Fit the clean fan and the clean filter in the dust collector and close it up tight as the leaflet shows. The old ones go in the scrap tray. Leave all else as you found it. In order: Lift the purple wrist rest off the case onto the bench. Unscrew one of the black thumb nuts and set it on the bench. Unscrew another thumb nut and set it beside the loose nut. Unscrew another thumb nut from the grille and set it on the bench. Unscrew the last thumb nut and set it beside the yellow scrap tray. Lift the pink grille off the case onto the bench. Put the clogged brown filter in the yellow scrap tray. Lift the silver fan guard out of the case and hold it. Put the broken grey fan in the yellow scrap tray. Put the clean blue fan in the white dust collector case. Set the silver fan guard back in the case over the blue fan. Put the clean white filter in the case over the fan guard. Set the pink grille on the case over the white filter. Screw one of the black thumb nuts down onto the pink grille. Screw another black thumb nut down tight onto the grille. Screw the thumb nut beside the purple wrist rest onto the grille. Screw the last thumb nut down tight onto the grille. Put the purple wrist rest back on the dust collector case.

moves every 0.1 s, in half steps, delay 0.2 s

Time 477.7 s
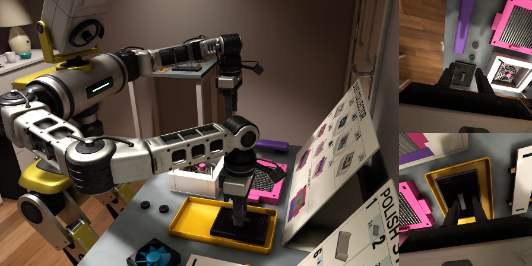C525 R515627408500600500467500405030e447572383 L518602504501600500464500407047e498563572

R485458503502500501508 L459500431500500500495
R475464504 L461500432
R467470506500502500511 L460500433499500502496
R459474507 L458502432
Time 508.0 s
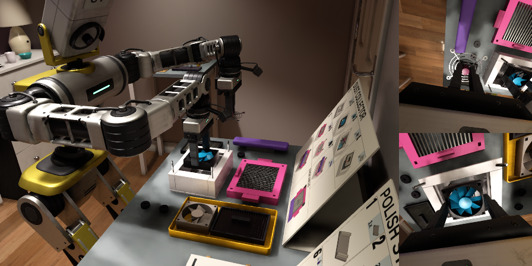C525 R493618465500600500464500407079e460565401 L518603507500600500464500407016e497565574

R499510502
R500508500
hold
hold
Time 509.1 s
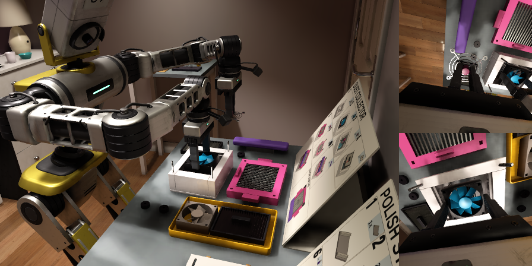C525 R494621465500600500464500407079e460567402 L518603507500600500464500407016e497565574

R498504499
R500504500
hold
R502502501
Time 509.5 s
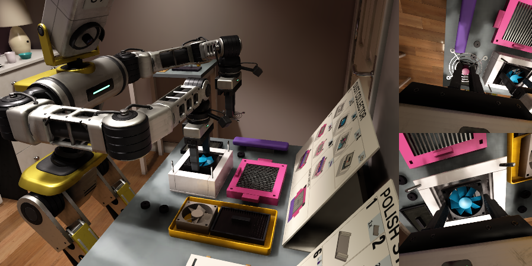C525 R493622465500600500464500407079e460567401 L518603507500600500464500407016e497565574

hold
R500502500
R500504500
R501506498
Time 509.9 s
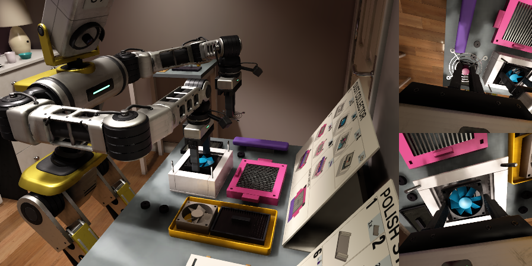C525 R494623465500600500464500407079e460568402 L518603507500600500464500407016e497565574

R501508498
R501508498
R500510500
R500510500
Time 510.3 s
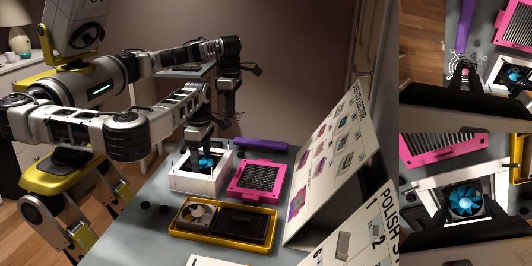C525 R494624465500600500464500407079e460568401 L518603507500600500464500407016e497565574

R499510502
R499508502
R500508500
R502506501
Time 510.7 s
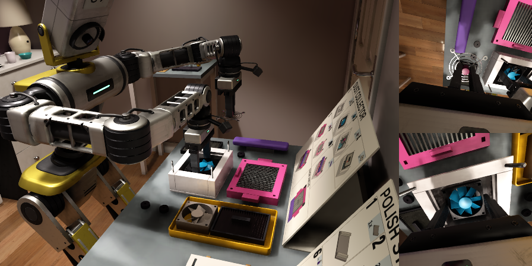C525 R494626465500600500464500407079e460570402 L518603507500600500464500407016e497565574

R503506499
R500506500
R500508500
R500508500
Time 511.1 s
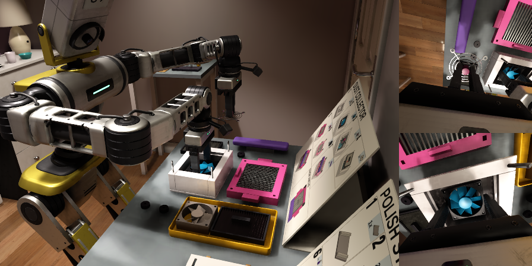C525 R494628465500600500464500407079e460570402 L518603507500600500464500407016e497565574

R500508500
R500508500
R500508500
R500508500
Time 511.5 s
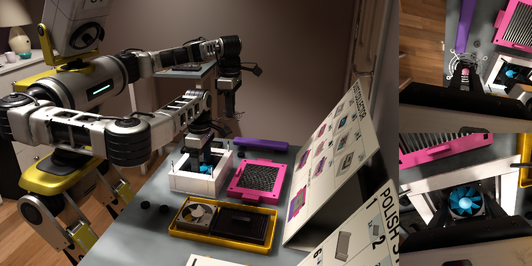C525 R494630465500600500464500407079e460571402 L518603507500600500464500407016e497565574

R500508500
R500500500
hold
hold
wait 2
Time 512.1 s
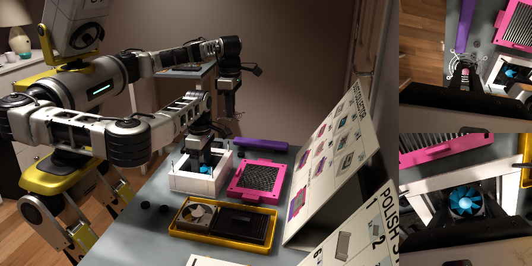C525 R494630465500600500464500407079e460572402 L518603507500600500464500407016e497565574

hold
R500500500500500500514
R500500500500500500507
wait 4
R500488500 Le499492502
R500476500
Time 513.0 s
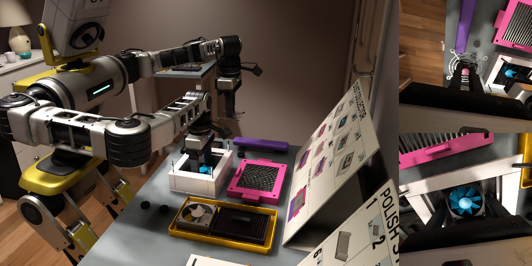C525 R494630465500600500464500407086e460572402 L518603507500600500464500407016e497565574

R500462500
R500454500
R502438501
R500430500
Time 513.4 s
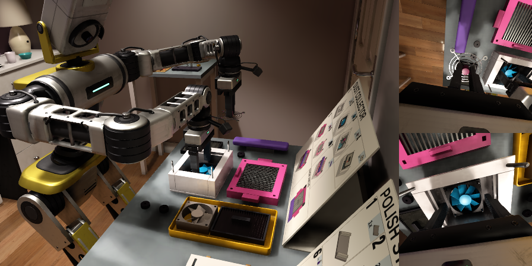C525 R494626465500600500464500407086e460569402 L518603507500600500464500407016e497564574

R503430499
R506438494500504500500
R510460478499518502500
R514482460499530502500
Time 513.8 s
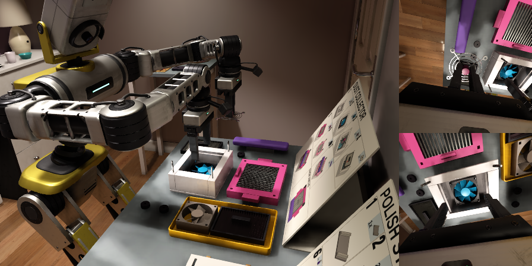C525 R494611465500600500464500407086e460561402 L518603507500600500464500407016e497564574

R517494454500536500500
R517498454500538500500
R518498453500538500500
R519496451500538500500
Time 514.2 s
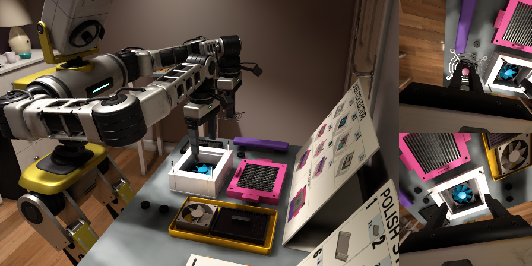C525 R497605458500600500447500415086e458558398 L518603507500600500464500407016e497564574

R518496453500536500500
R517498454500536500496
R516498452500538500500
R514498451500538500496
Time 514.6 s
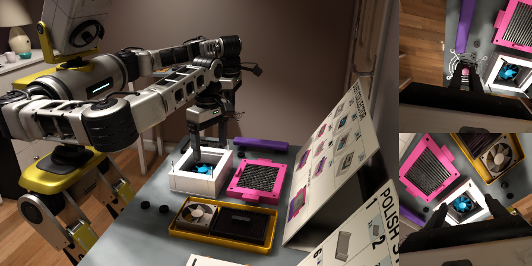C525 R500605448500600500425500434086e455558393 L518603507500600500464500407016e497564574

R515500449500536500500
R517500450500536500496
R517498450500536500500
R517498450500538500496
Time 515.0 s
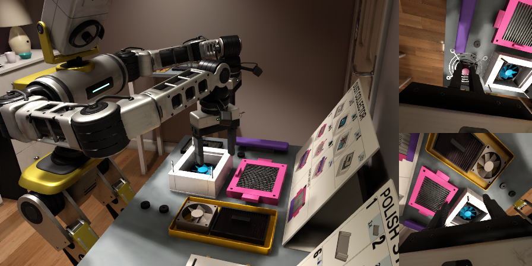C525 R504604437500600500410500457078e451558388 L518603507500600500464500407016e497564574

R517498450498538499500
R517500450498536499496
R516500452500536500500
R515500453500538500496
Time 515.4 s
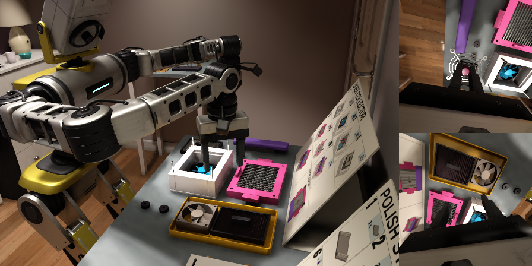C525 R508604426500600500401500485070e449558385 L518603507500600500464500407016e497564574

R514500455500538500500
R516500456500536500497
R516500461500530500500
R513498466500526500500
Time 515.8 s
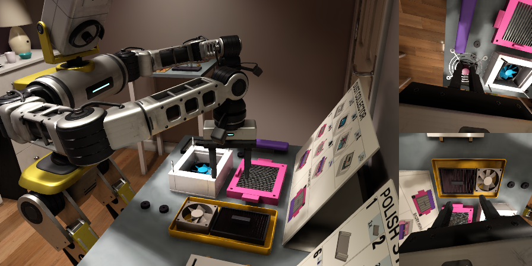C525 R511604416500600501401500513062e447558383 L518603507500600500464500407016e497564574

R509498473498520499500
R506500481498514499500
R503500490
R501500498500502500503
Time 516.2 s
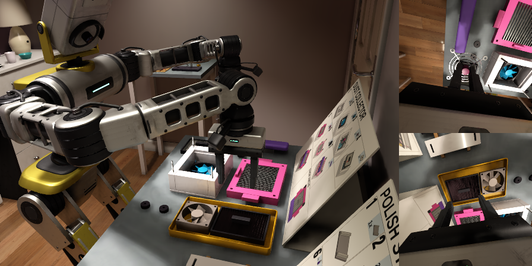C525 R513604408500600500406500533059e447558382 L518603507500600500464500407016e497564574

hold
R500500500500500500496
R500500500
hold
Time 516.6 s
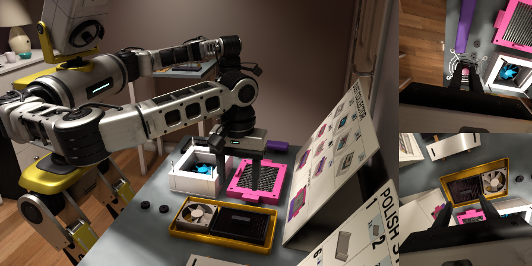C525 R514604407500600500407500536062e447558382 L518603507500600500464500407016e497564574

hold
L493500492
L488500481
L483500470
L481500461
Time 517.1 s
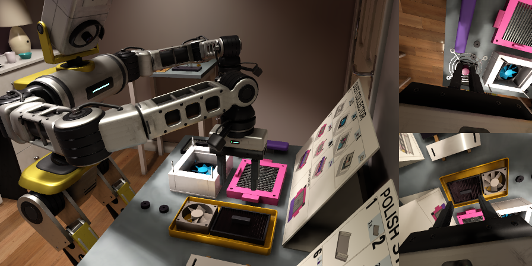C525 R514604407500600500407500536058e447558382 L518603506500600500464500407016e497564573

L475502451
L466502442
L460504436
L459504435
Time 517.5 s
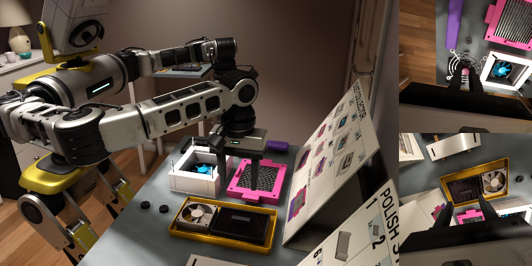C525 R514604407500600500407500536058e447558382 L513604498500600500464500407016e500564567

L460502436
L462502437
L463500435
L465500436
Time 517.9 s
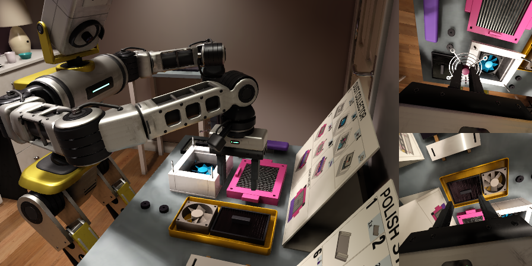C525 R514604407500600500407500536058e447558382 L505604484500600500464500407016e505564554

L467506440
L471516449
L482534467
L492550482
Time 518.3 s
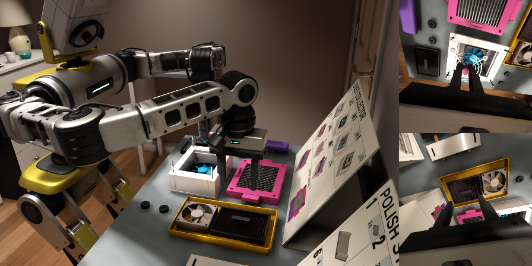C525 R514604407500600500407500536058e447558382 L497605470500600500464500407016e507564540

L498554495
L500548500
L499538502
L498528499
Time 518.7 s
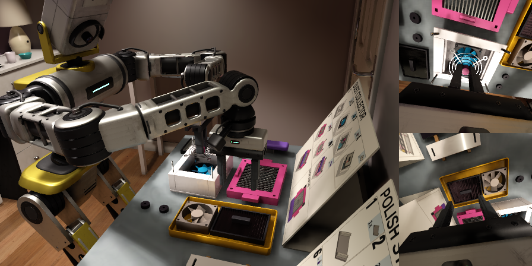C525 R514604407500600500407500536058e447558382 L494614465500600500464500407016e507568536

L498514499
hold
hold
hold
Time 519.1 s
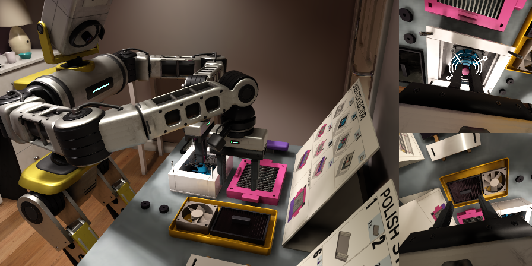C525 R514604407500600500407500536058e447558382 L494620465500600500464500407016e507572536

hold
L500502500
L500504500
L500506500
L501508498
L501510498
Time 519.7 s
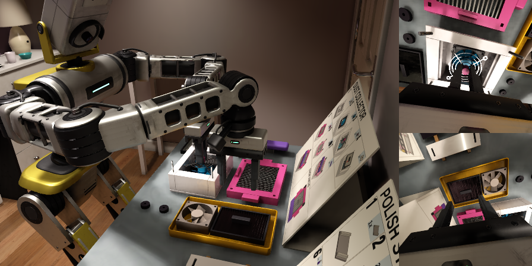C525 R514604407500600500407500536058e447558382 L494621465500600500464500407016e507572536

L501510498
L500508500500498500500
L498506499
L498504499
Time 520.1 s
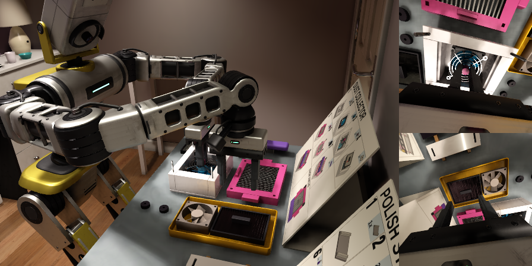C525 R514604407500600500407500536058e447558382 L494623465500600500464500407016e507573536

hold
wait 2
L500502500
hold
L500504500
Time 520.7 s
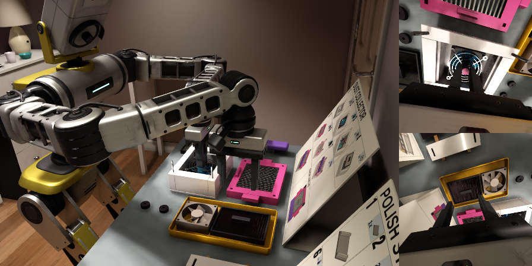C525 R514604407500600500407500536058e447558382 L494624465500600500465500406016e507573536

hold
L500504500
L500504500
L500504500
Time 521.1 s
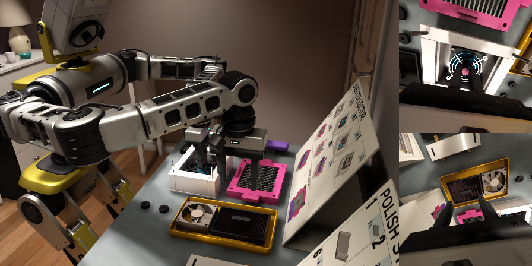C525 R514604407500600500407500536058e447558382 L494624465500600500465500406016e507574536

L503504499
hold
L500502500
L500504500
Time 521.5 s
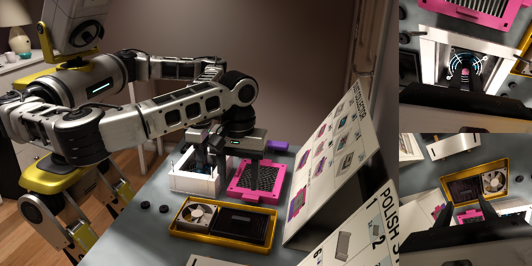C525 R514604407500600500407500536058e447558382 L494625465500600500465500406016e507574536

L500504500
L500504500
L500504500
L500504500
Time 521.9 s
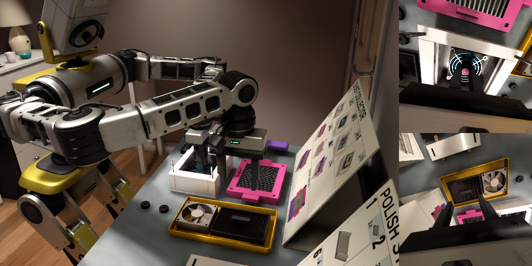C525 R514604407500600500407500536058e447558382 L494626465500600500465500406016e507574536

L500504500
L500504500
L500506500e500494500
hold
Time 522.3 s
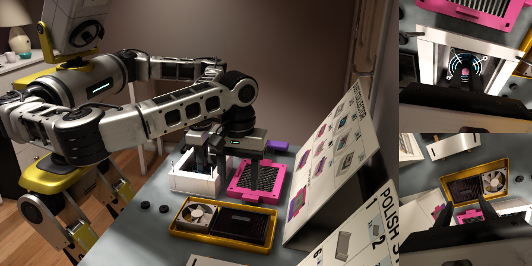C525 R514604407500600500407500536058e447558382 L494627465500600500465500406016e507575536

L500500500e500506500
hold
hold
hold
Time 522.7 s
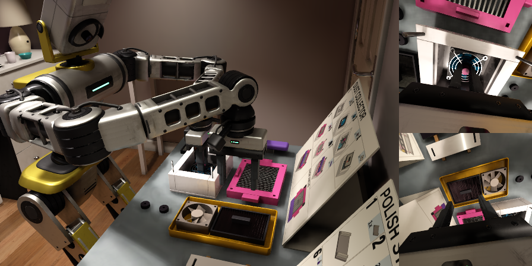C525 R514604407500600500407500536058e447558382 L494627465500600500465500406016e507574536

hold
hold
L500500500500500500515
L498500499500500500512
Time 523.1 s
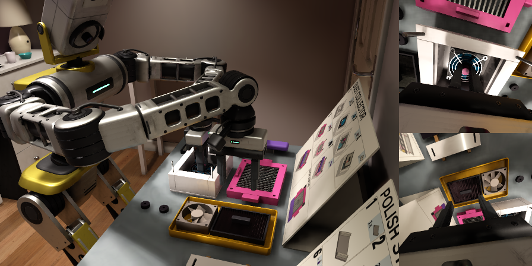C525 R514604407500600500407500536058e447558382 L494627465500600500465500406016e507575536

hold
hold
hold
L500500500500500500507
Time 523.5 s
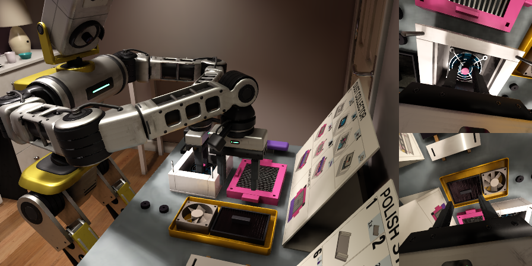C525 R514604407500600500407500536058e447558382 L494627465500600500465500406031e507575536

hold
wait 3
L502490501
L502478501
L502464501
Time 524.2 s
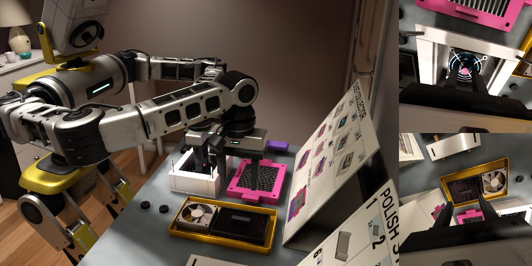C525 R514604407500600500407500536058e447558382 L494627465500600500465500406028e507575536

L500456500500500500503
L500442500
L499434502
L500440512500500500496
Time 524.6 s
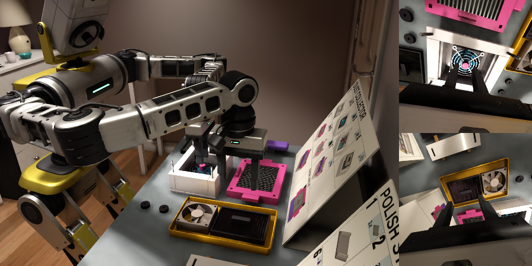C525 R514604407500600500407500536058e447558382 L494618465500600500465500406031e507572536

L502452524
L500472544
L498492561
L497502570
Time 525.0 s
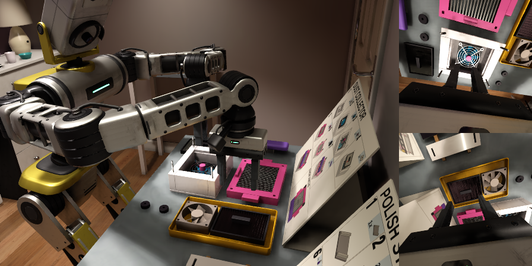C525 R514604407500600500407500536058e447558382 L494606469500600500465500406027e507565538

L499504571
L499504571502498501503
L499504571
L501502572500500500496
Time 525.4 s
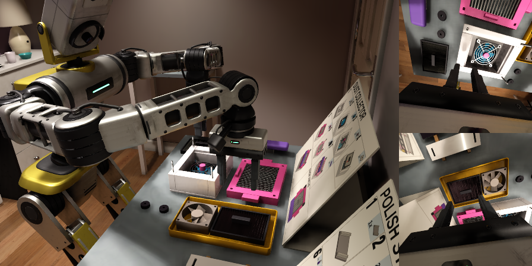C525 R514604407500600500407500536058e447558382 L494606484500600500465500406028e506566552

L502500573500500500500
L501498572
L498500568
L498516556
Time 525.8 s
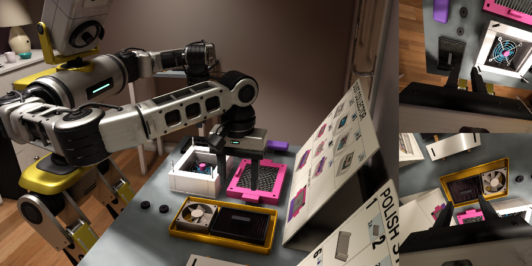C525 R514604407500600500407500536058e447558382 L494607498500600499466500406026e500567568

L498532540
L499550522502498501500
L499564511e487514515
L500562504
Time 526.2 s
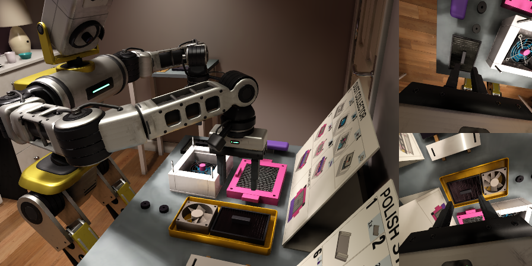C525 R514604407500600500407500536058e447558382 L494611510500600500466500406026e492568581

L502550501
L501538498
L498526499
L498512499
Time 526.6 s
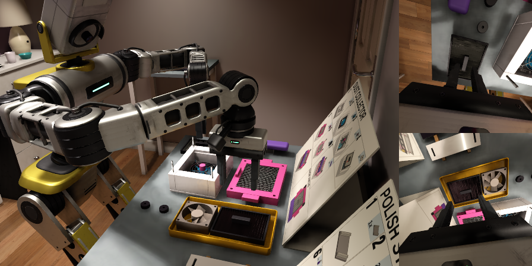C525 R514604407500600500407500536058e447558382 L494623511500600500466500406026e490572583

L498504499
hold
hold
L500500500500500500503
L502502501
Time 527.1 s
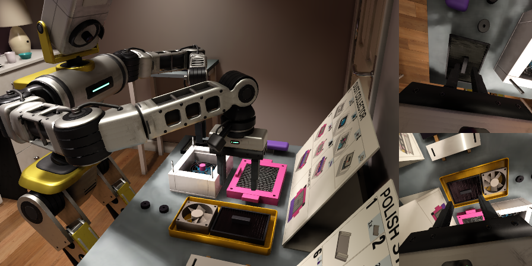C525 R514604407500600500407500536058e447558382 L494626511500600500466500406026e490573583

L502504501500500500494
L501508503
L499510502
L499512502
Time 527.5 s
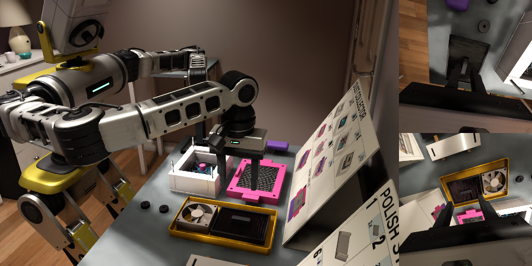C525 R514604407500600500407500536058e447558382 L494627511500600500466500406024e490573583

L499512502
L501510503
L502510501498500499503
L503510499
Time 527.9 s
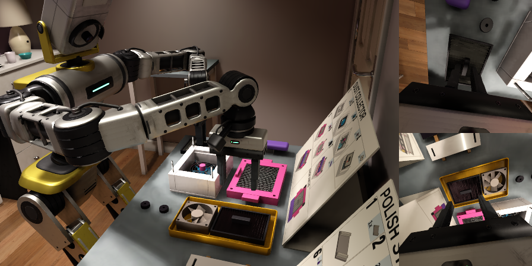C525 R514604407500600500407500536058e447558382 L494629512500600500466500406024e489574584

L502510501500500500496
L502508501
hold
hold
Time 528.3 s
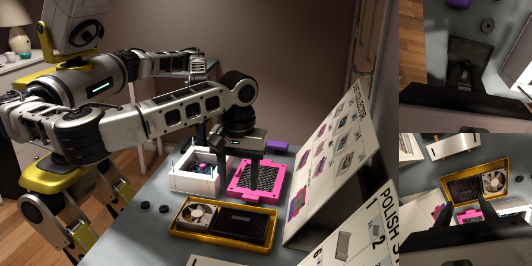C525 R514604407500600500407500536058e447558382 L494632512500600500466500406023e489575584

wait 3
L500500500500500500493
hold
L500500500500500500494
hold
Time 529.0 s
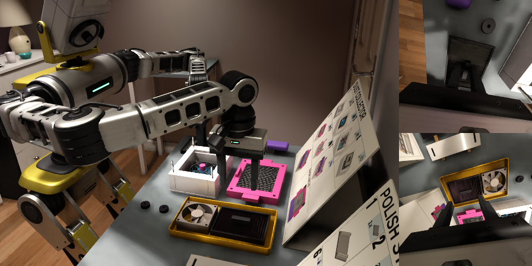C525 R514604407500600500407500536058e447558382 L494632512500600500466500406015e489575584

L500500500500500500496
hold
L500500500500500500496
hold
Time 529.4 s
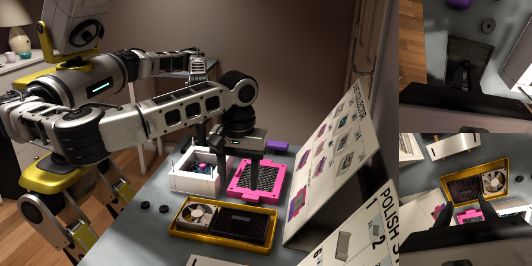C525 R514604407500600500407500536058e447558382 L494632512500600500466500406011e489575584

hold
L500490500
L500476500
L500464500
L499454502
L502440501
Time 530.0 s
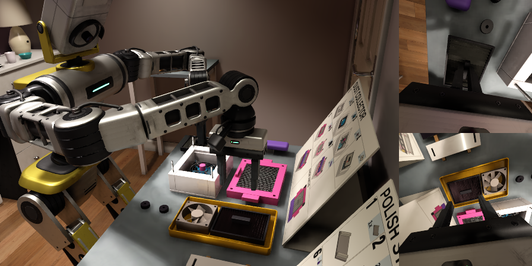C525 R514604407500600500407500536058e447558382 L494628512500600500466500406011e489574584

L503426499
L499420497
L498422496502502501500
L497438489502510501500
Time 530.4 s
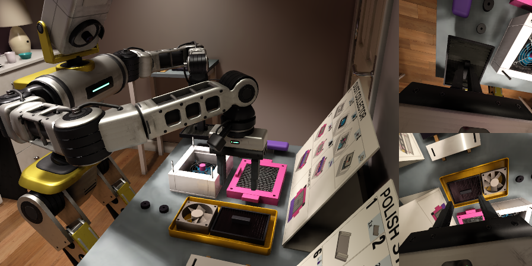C525 R514604407500600500407500536058e447558382 L494614512500600499466499406011e489570584

Re500500500 L498460478500518500500e518480476
L500482472500526500500
L501496466500532500500
L503502463500536500500
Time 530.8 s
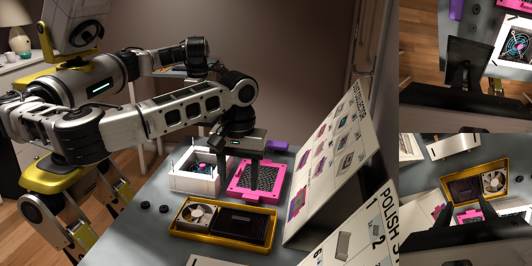C525 R514604407500600500407500536058e447558382 L494603509500600500458500409011e493565580

L503502463500536500500
L503500463500536500500
L501500462498536499500
L500500463498536499500
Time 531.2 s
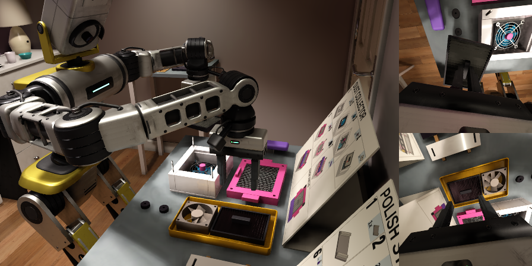C525 R514604407500600500407500536058e447558382 L494603502500600500438500422011e498565572

L500498463500536500500e515488465
L500498463500538500500e513476466
L501498462500536500500
L500498463500536500500
